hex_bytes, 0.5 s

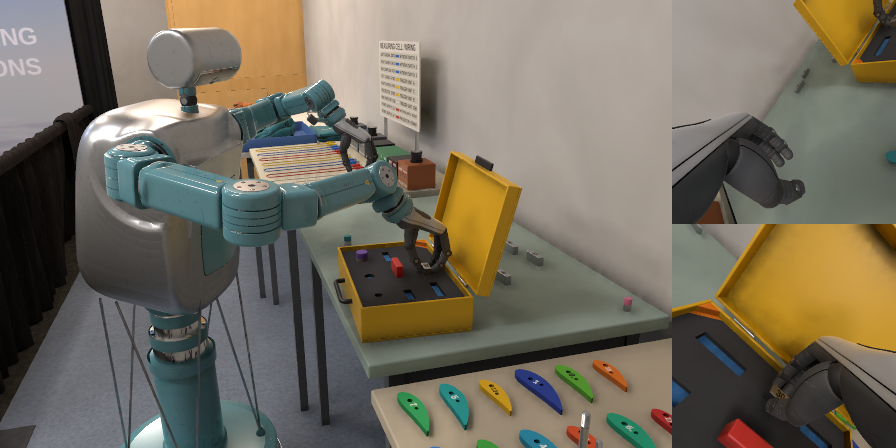R 166 470 1078, 3 100 2, 99 -3 16, 13, tips 15 31 124, 21 59 126, 4 59 126. L 44 365 1528, 0 100 0, -98 0 20, 30, tips 15 -24 124, 21 -69 125, 4 -69 125. Base. Camera 1347, -1 33 95, 100 5 0

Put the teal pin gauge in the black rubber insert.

7FF7F376E800800800CBA7FE7E680480082F802800834801800800800800800800B12800800800800800800800800800800800800
